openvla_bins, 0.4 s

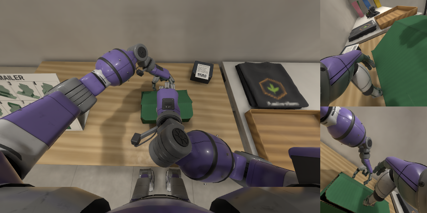R 15 -17 444, 5 3 100, 1 -100 3, 79, tips 15 -1 125, 21 93 125, 4 94 126, -12 94 122. L 13 -100 637, 1 61 79, -99 12 -8, 66, tips 14 -6 124, 23 -87 125, 6 -88 125, -10 -41 65. Base. Head 0 62. Camera 1387, 0 -47 -88

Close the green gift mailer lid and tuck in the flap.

128 132 143 128 128 129 184 128 135 128 128 123 128 128 125 128 128 127 128 128 128 128 128 128 128 176 128 128 128 128 128 128 128 128 128 128 128 128 128 128 128 128 128
